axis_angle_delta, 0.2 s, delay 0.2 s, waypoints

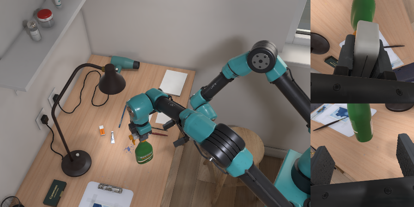R 640 52 199, 53 82 -21, 84 -54 0, 94. L 712 173 305, 0 0 -100, -87 50 0, 24. Camera 191 852 1551, 35 -53 -77, -86 -51 -3

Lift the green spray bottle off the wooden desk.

right position: 0.0 0.0 0.0; rotation: 0.19 -0.93 0.32 0.8
left position: 0.3 -0.5 0.3; rotation: 0.00 0.00 -1.00 2.5; gripper: 1.7
